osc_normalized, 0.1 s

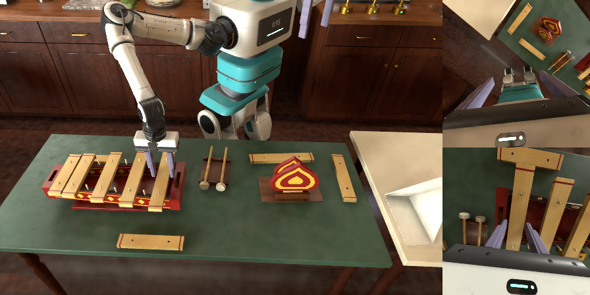R 163 -587 115, 0 0 -100, -75 -67 0, 51. L 305 -5 481, 0 0 -100, 0 -100 0, 128. Base. Camera 789 -952 871, -51 53 -68, 72 70 0

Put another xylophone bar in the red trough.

[0.005, 0.003, 0.073, 0.000, 0.000, 0.000, 0.20, 0.000, 0.000, 0.000, 0.000, 0.000, 0.000, -1.00, 0.000, 0.000, 0.000]
